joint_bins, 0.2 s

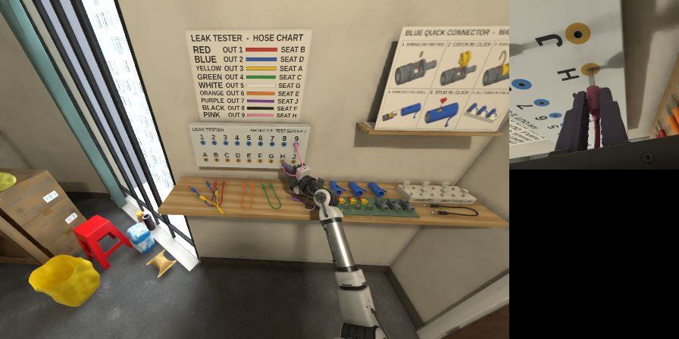R joints 74 49 -59 102 -93 37 58, 869 -170 980, 90 44 1, 1 0 -100, 13. Torso joints 553. Base. Camera 259 -5 1365, 84 -5 -54, -6 -100 0

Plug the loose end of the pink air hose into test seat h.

121 132 131 118 132 126 123 0 128 128 128 128
